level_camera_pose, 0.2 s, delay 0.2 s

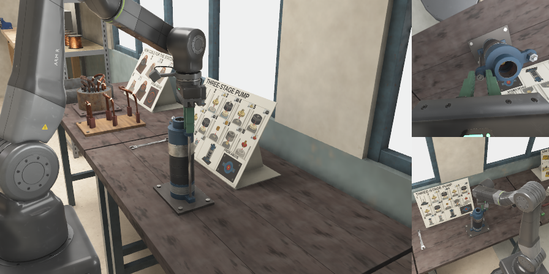R -45 361 986, 0 100 0, -24 0 97, 21. Base. Camera 606, 0 37 93, 100 0 0
R489590496500600500476500597021 B500500500

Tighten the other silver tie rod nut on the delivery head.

R489590496500600500476500597000
